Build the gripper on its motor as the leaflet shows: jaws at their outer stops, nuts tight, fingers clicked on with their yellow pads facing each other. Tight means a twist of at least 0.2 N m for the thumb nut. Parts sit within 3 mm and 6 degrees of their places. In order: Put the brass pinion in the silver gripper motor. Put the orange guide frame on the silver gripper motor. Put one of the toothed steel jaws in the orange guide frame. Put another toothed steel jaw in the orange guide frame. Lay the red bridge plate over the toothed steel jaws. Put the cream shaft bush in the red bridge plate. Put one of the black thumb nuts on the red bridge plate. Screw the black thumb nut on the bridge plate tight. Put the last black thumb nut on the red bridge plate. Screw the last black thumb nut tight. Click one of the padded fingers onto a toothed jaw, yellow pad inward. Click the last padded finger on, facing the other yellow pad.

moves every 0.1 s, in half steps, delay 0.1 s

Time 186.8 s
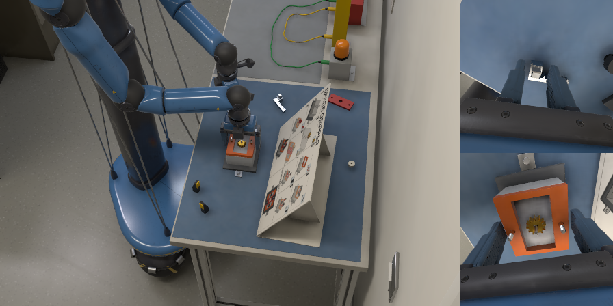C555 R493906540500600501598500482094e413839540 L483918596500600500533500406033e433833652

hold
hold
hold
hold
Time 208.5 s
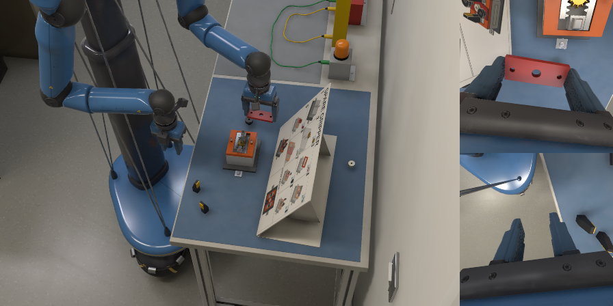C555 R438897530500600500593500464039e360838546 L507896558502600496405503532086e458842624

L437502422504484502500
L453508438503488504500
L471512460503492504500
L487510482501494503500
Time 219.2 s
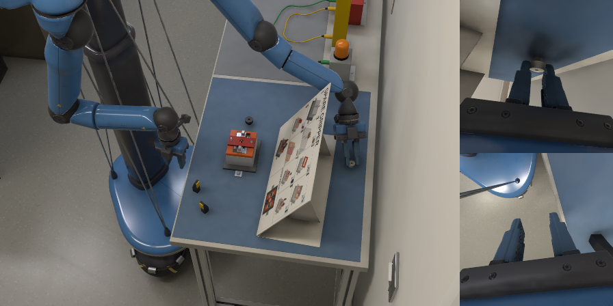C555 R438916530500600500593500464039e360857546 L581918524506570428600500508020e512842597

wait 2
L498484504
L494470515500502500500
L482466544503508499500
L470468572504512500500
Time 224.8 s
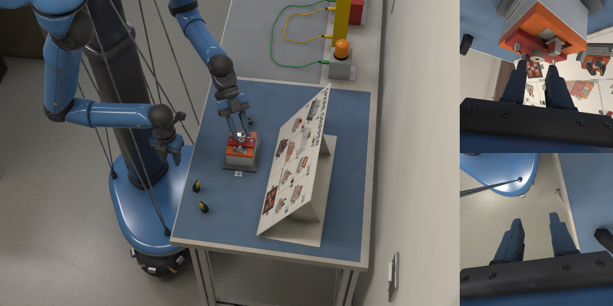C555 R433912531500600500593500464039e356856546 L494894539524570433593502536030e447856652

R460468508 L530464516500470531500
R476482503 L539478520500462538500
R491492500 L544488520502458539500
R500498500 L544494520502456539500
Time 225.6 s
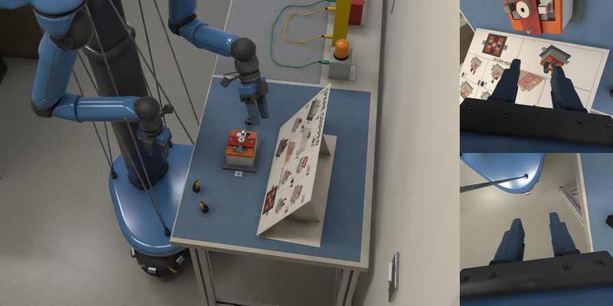C555 R426906533500600500593500464039e348852548 L510886548519582447545541579046e446860637

L541498521504452531500
L537500519504458527500
L527500514503470520500
L516498508503480513500
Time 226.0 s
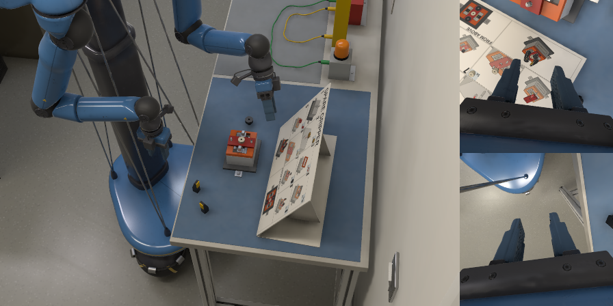C555 R426906533500600500593500464039e348852548 L518886552516588454508545589046e452862629

hold
hold
hold
L500500500
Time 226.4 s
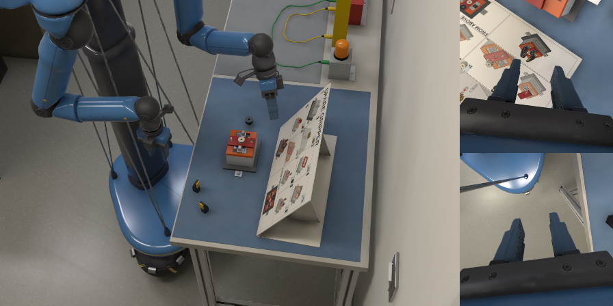C555 R426906533500600500593500464039e348852548 L519886553515589456500544590046e454862627

R500496500 L500498500
R500486500e499486502 L500486500e500486500
R500470500e499468502 L500468500e500468500
R500456500e500458500 L500454500e500458500
R499448502e500458500 L500448500e504458497
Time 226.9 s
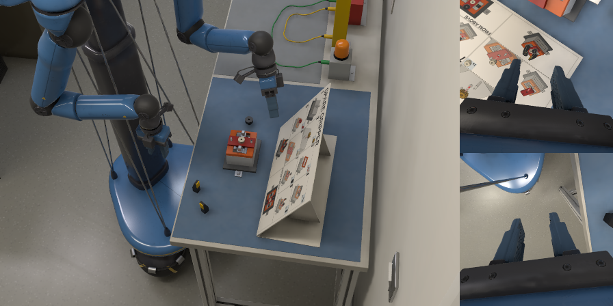C555 R426903533500600500593500464039e348849548 L520882553515589456501544590046e454859627

R500450500e500460500 L500452500e501460498
R500458500e499460502 L500458500e500460500
R500460500e500460500 L499460502e500460500
R500464500e500460500 L500464500e499460502
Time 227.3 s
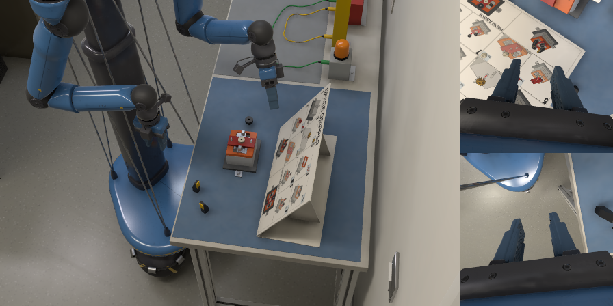C555 R426892533500600500593500464039e348839548 L519872553515589456501544590046e454850626

R500474500e499460502 L500474500e495460504
hold
hold
hold
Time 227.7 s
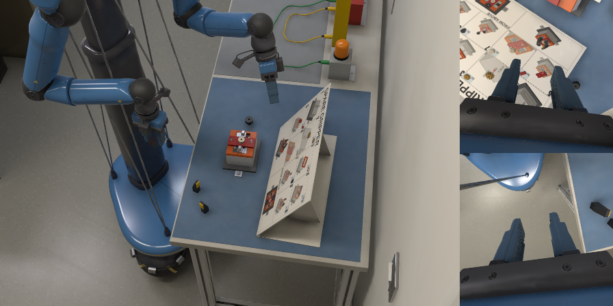C555 R426887533500600500593500464039e348832548 L519866553515589456501544590046e454842627

hold
hold
R505500494500490500500 L511510513504504500500
R512504486500476500500 L526524529510510503500
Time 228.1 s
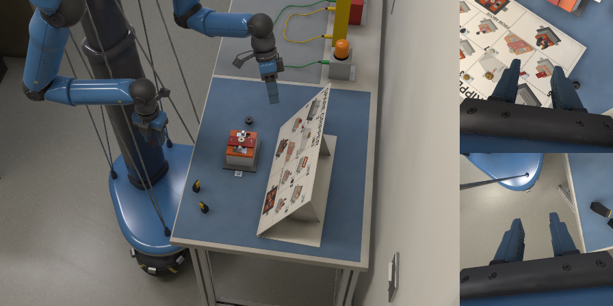C555 R426887533500600500594500465039e347832548 L520866553515589457501544590046e454842627

R518506478500460500500 L541540546515516506500
R525508470500446500500 L555556560520518510500
R529510465500440500500 L562564563524518515500
R529510465500440500500 L564566560525516517500
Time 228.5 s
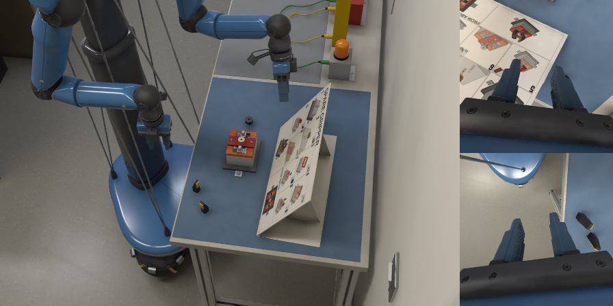C555 R430888527500600500600500498039e353835551 L530877564505594466510533594046e458843622

R529508465500440500500 L562568554524514519500
R529508465500440500500 L563570548525512522500
R529510465500440500500 L565572536525508522500
R526510466498440499500 L567574523526504520500
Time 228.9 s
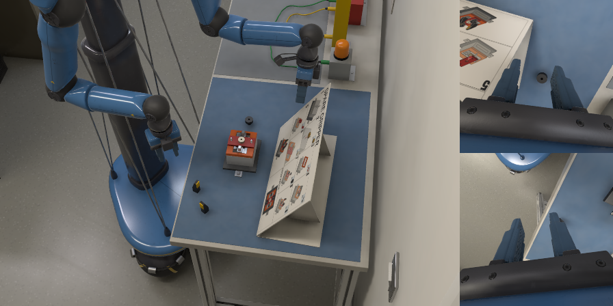C555 R437891519500600501590500543039e363838551 L544892575486598484516518597046e475841615

R525510468498444499500 L561572504525502513500
R525508470499448502500 L552568486521502507500
R525508470500446500500 L539558482515502501500
R525510468500442500500 L522546484508502497500
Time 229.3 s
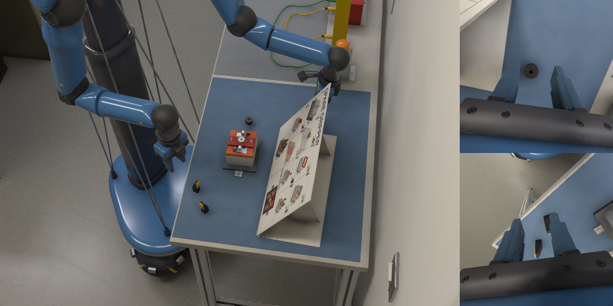C555 R443893512499600500565500576039e371840549 L556908575477597501517503598046e496834606

R526510466498440499500 L507532490504502497500
R526510466498440499500
R526510466500440500500
R528510467500440500500
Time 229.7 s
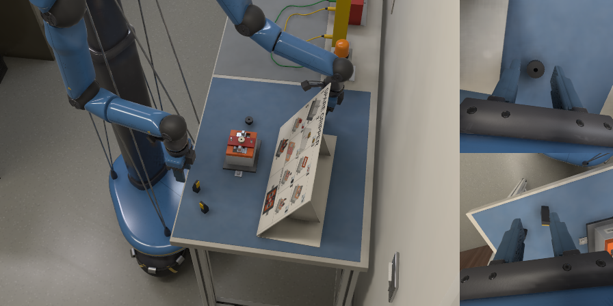C555 R448895505500600500524500597039e379842546 L558914574477597504518500598046e503830602

R529512465500440500500
R527514465500440500500
R527514465498440499500
R528514467498440499500
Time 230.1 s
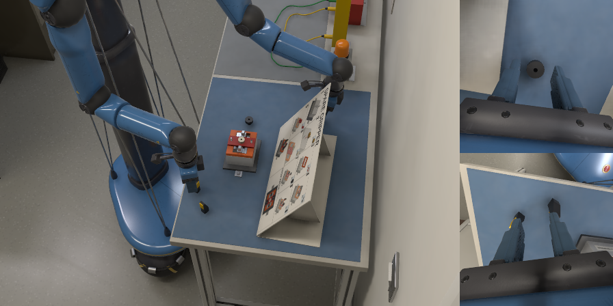C555 R455898497500600501478499598039e387843541 L558914574478597504518500598046e502830602

R528518467500440500500
R526522466500440500500
R521524473498450499500
R514526482498466499500
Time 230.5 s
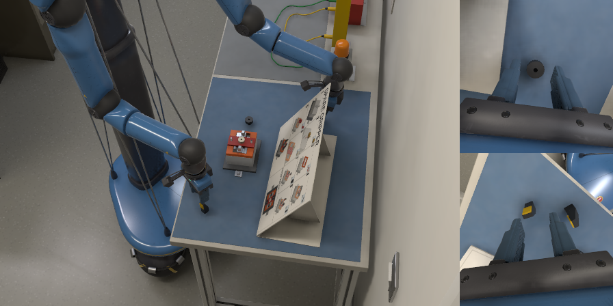C555 R461903490500600500438499578039e395842536 L558914574478597504518500598046e502830602

R507518490500482500500
R502506496
R500500500
hold
hold
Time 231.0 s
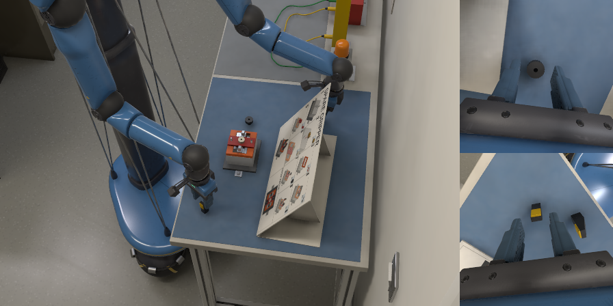C555 R462906488499600500429499571039e398842534 L558914574478597504518500598046e502830602

L500502500501500498500
L500506500
L497510501
L497508501
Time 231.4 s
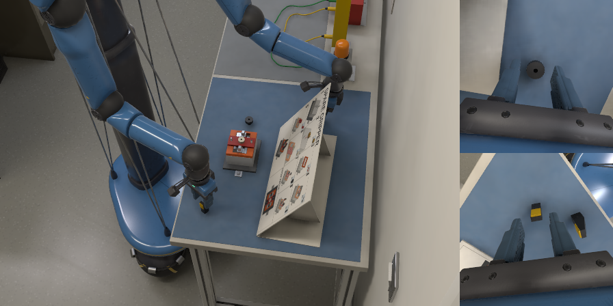C555 R462906488499600500429500571039e397842534 L558915574478598504518500598046e502830602

L500508500
L500508500
L500508500
L499510502
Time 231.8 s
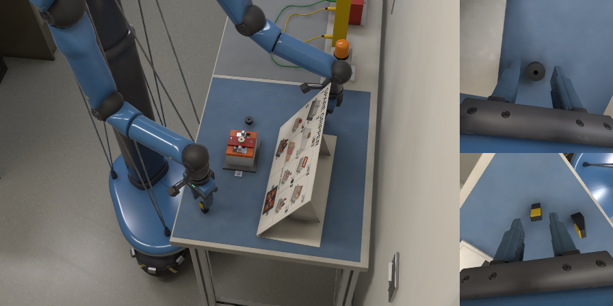C555 R462906488499600500429500571039e397842534 L558917574478598504518500598046e503830602

L500506500
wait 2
L499500502500500500460
L499500502500500500460
L500500500500500500460
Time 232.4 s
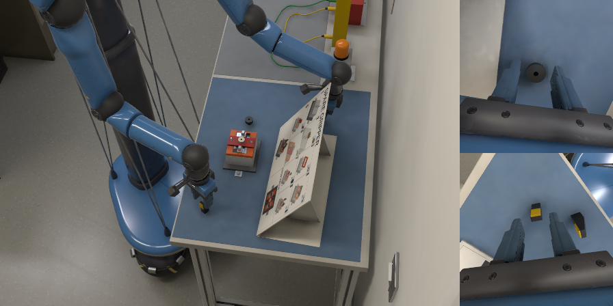C555 R462906488499600500429500571039e397842534 L558918574478598504518500598046e504829601

hold
L500498500500500500461
hold
hold
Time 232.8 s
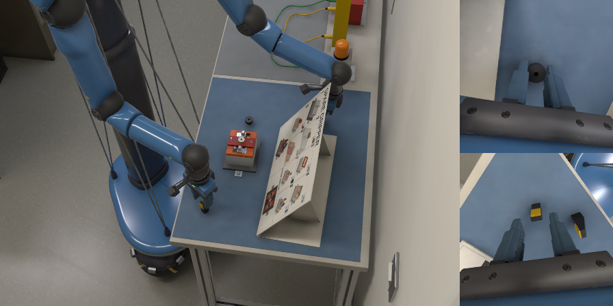C555 R462906488499600500429500571039e397842534 L558918574478598504518500598025e504829601

hold
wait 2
L496484503
L490468506496498500500
L469456516487490503500
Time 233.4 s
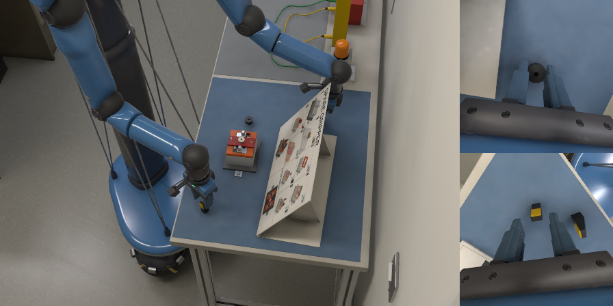C555 R462906488499600500429499571039e397842534 L558915574478598504518500598025e503830602

L448450523482482504500
L426450516479472505500
L414454501482462509500
L411460481487456511500
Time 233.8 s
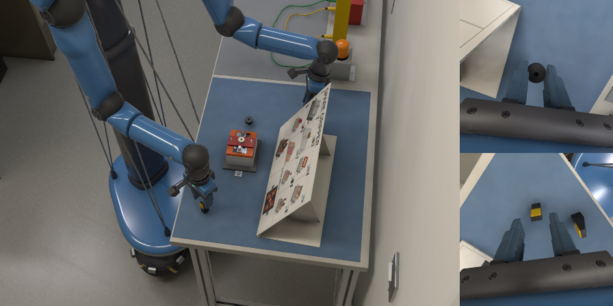C555 R462906488499600500429499571039e397842534 L545905577477596487501514599025e487838611

L415464463492454512500
L418468449499456511500
L423472440503460511500
L427476436504464509500
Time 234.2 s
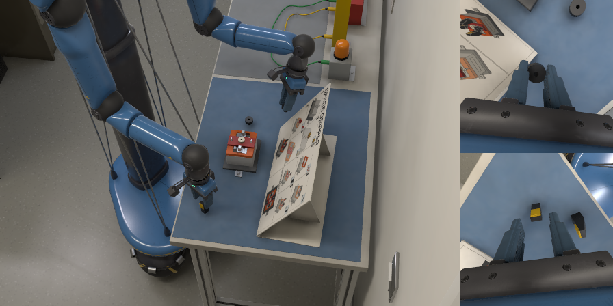C555 R462906488499600500429499571039e397842534 L527897569477594476467515593025e470842617

L431480433508470506500
L434482428510474503500
L437484425511478501500
L439488426513484500500
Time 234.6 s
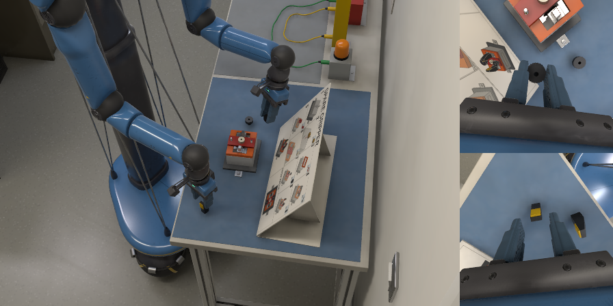C555 R462906488499600500429500571039e397842534 L512893554479595478447508585025e464843618

L444494426514490498500
L456504441510496498500
L472510463505500498500
L487510482503500499500
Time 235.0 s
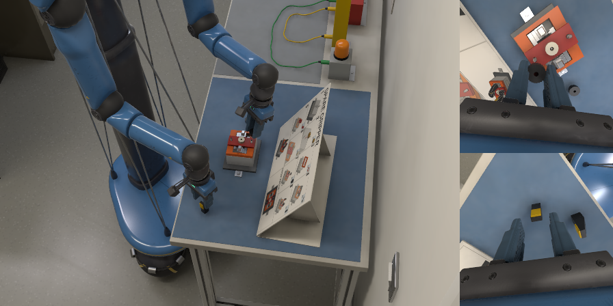C555 R462906488499600500429499571039e397842534 L501893540482597486442501582025e466842613

hold
hold
hold
hold
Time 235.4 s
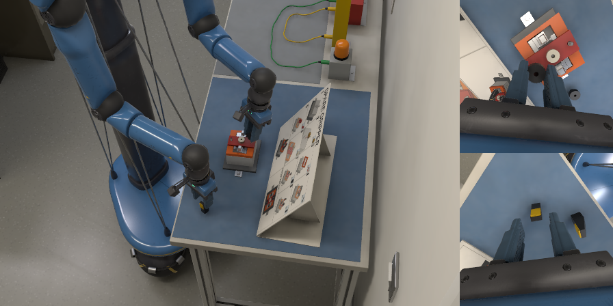C555 R462906488499600500429500571039e397842534 L500894539482597487442500582025e466842612

hold
L497500501
L497502501
L497506501
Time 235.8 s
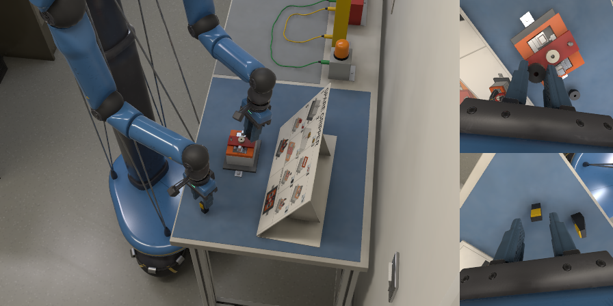C555 R462906488499600500429500571039e397842534 L500894539482597487442500582025e466842612

L499510502502502501500
L500510500
L500510500
L500510500
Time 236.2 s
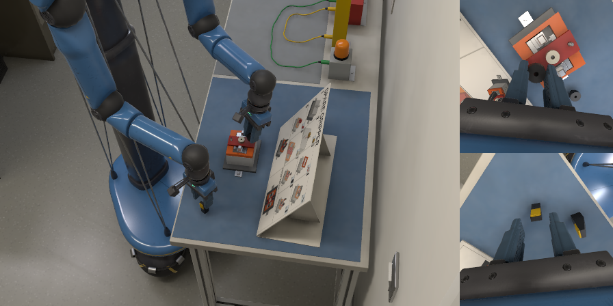C555 R462906488499600500429500571039e397842534 L500896539481597488443499582025e466842612

L500506500
hold
hold
L499502502500500500511
hold
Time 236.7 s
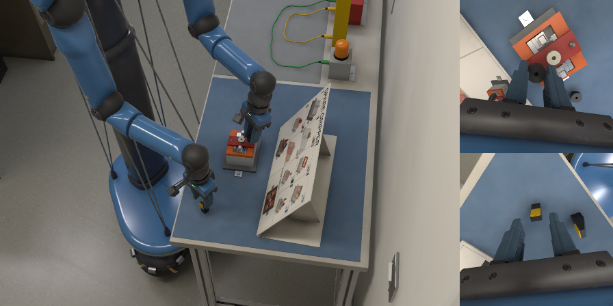C555 R462906488499600500429500571039e397842534 L500897539481597488443500582025e466842612

hold
hold
hold
hold
L500494500501500498500
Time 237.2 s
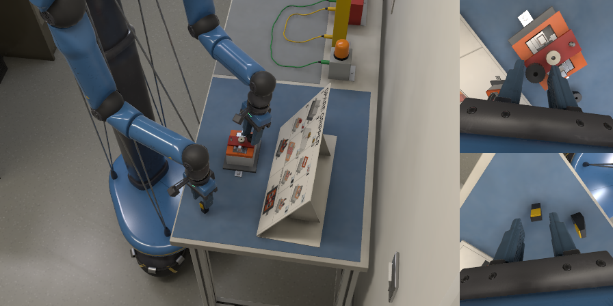C555 R462906488499600500429500571039e397842534 L500897539481597488443499582036e466842612

L500482500502500496500
R500500500 L500478500506500489500
L502488501515498476500
L502502501519500472500
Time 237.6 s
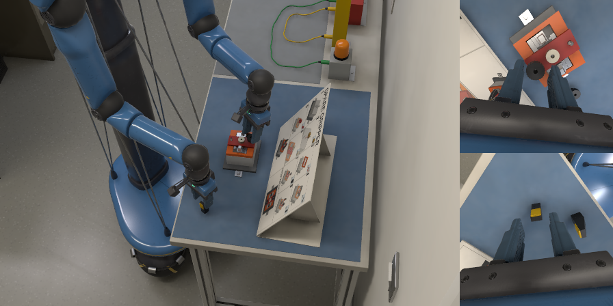C555 R462906488499600500429499571039e397842534 L500894539485598490443500582036e466842612

L502518501515500481500
L500522500506500492464
L500512500
hold
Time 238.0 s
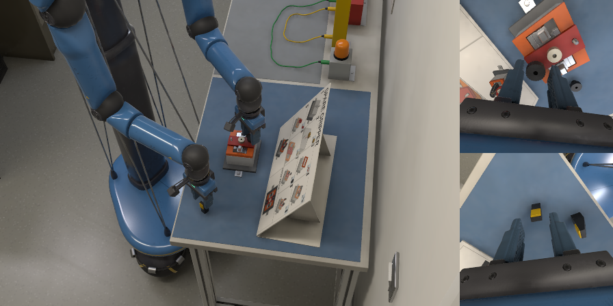C555 R462906488499600500429500571039e397842534 L500897539500600500443500582036e465842611

hold
L500500500
hold
hold
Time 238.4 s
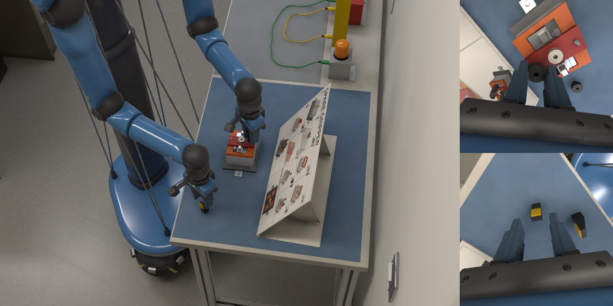C555 R462906488499600500429500571039e397842534 L501897539500600500443500582025e465842611

hold
L500500500500546500500
L500500500500592500500
L500500500501608498500
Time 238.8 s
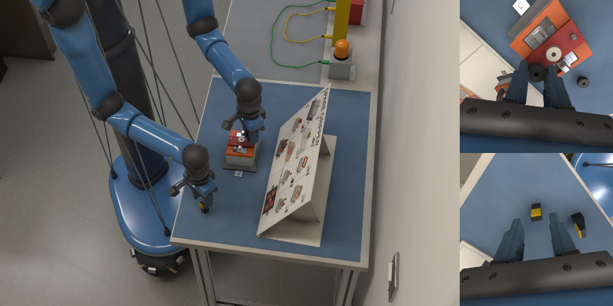C555 R462906488499600500429500571039e397842534 L501898539500600500464500593025e465842611

L500500500501610498500
L500500500500610500500
L500500500500610500500
L500500500500610500500
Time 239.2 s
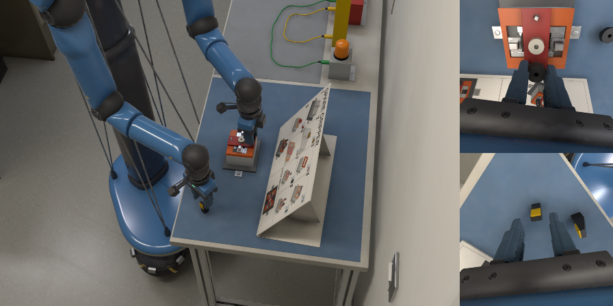C555 R462906488499600500429500571039e397842534 L501898539500600500545500589025e465842611

L500500500500610500500
L500500500500610500500
L498500499500610500500
L498500499500610500500
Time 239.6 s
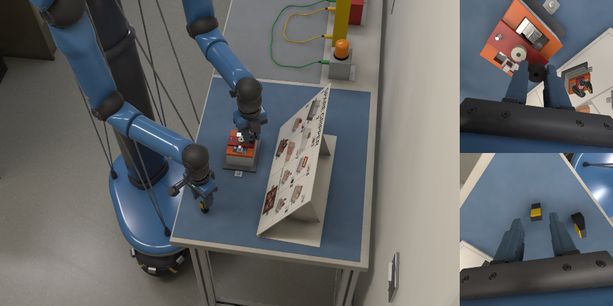C555 R462906488499600500429500571039e397842534 L501898539500600500597500526025e465842611

L498500499500610500500
L498500499501610498500
L498500499501610498500
L498500499500610500500
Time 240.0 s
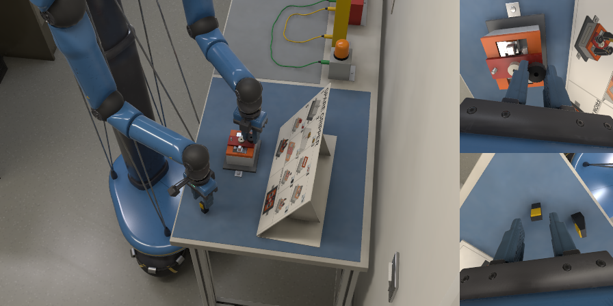C555 R462906488499600500429500571039e398842534 L501898539500600500584500446025e465842611

L498500499500610500500
L498500499500610500500
L497502501500612500500
L497502501500612500500
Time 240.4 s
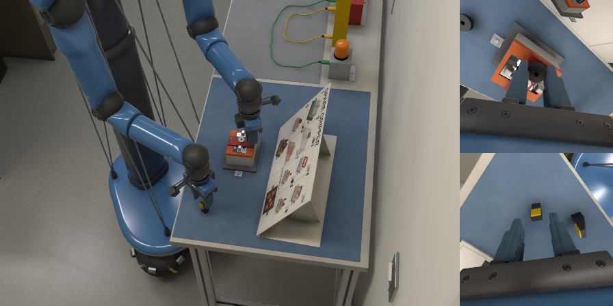C555 R462906488499600500429500571039e397842534 L501898539500600500515500401025e465842610

L497502501500610500500
L497502501500610500500
L497502501500602500511
L497502501500564500500
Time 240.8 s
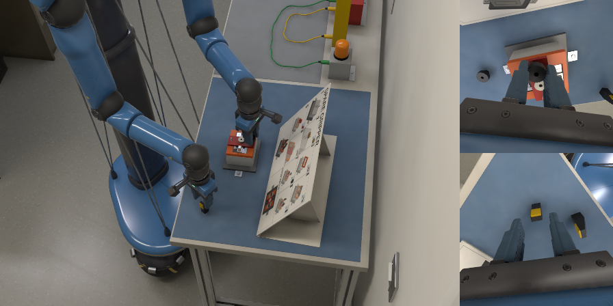C555 R462906488499600500429500571039e397842534 L501898539500600500437500422025e465842611

hold
hold
hold
hold
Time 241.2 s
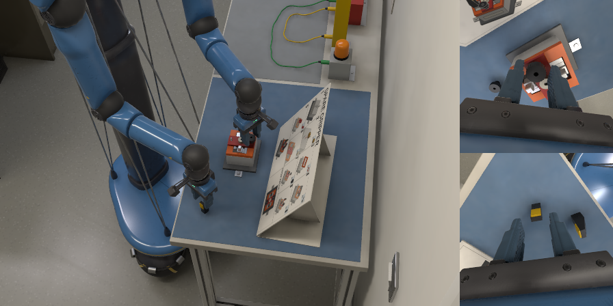C555 R462906488499600500429500571039e397842534 L500898539500600500424500435036e465842611

L500498500500492500500
L500498500500450500500
L500498500500406500500
L500500500500388500500
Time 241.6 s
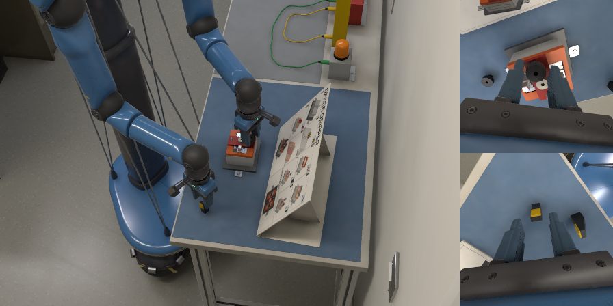C555 R462906488499600500429500571039e397842534 L500898539500600500443500418036e465842611

L500500500500384500500
L500500500499384502500
L500500500499384502500
L500500500500382500500
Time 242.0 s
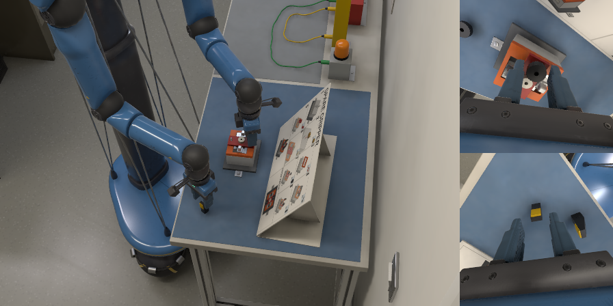C555 R462906488499600500429500571039e397842534 L500898539500600500527500404036e465842611

L500500500500382500500
L500498500500384500500
L499498502500384500500
L500500500500384500500
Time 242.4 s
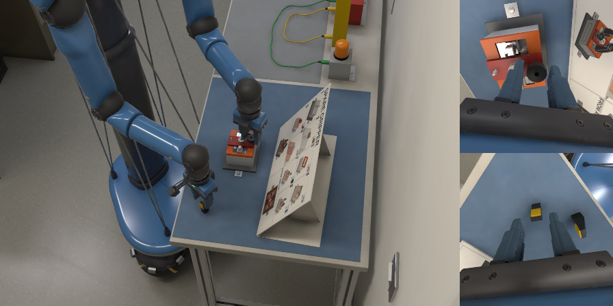C555 R462906488499600500429500571039e397842534 L500898539500600500592500461036e465842611

L500500500499384502500
L500500500499382502500
L500500500500382500500
L500500500500384500500
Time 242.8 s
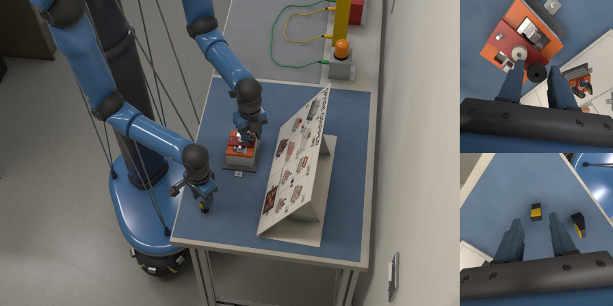C555 R462906488499600500429500571039e397842534 L500898539500600500588500547036e465842611

L500498500500384500500
L499498502500384500500
L500500500500384500500
L500500500500382500500
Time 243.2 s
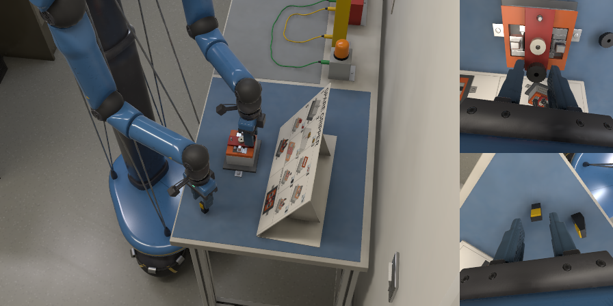C555 R462906488499600500429500571039e397842534 L500898539500600500519500598036e465842611

L500500500498382499500
L500500500498384499500
L500500500499384502500
L500498500499384502500
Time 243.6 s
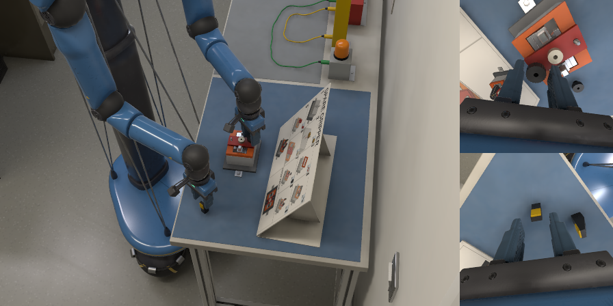C555 R462906488499600500429500571039e397842534 L501898539501600500435500576036e465842611

L499500502500384500500
L499500502500384500500
L500500500500390500464
L500498500500432500500
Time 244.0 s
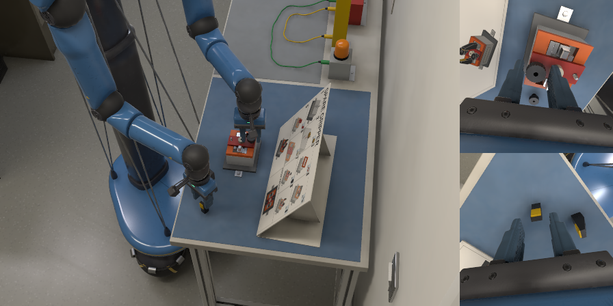C555 R462906488499600500429500571039e397842534 L500898539500600500400500498036e465842611

L500498500500478500500
L500500500
L498500499500500500500
hold
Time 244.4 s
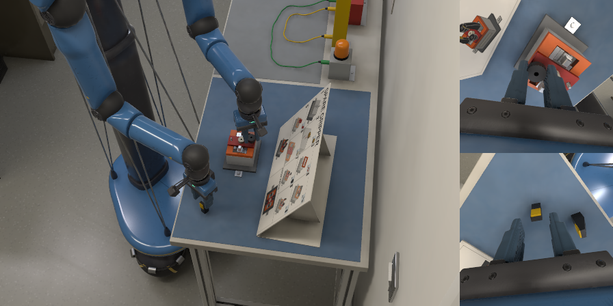C555 R462906488499600500429500571039e397842534 L501898539500600500402500479026e465842610

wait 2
L500500500500550500500
L500500500500600500500
L498500499500616500500
L498500499500616500500
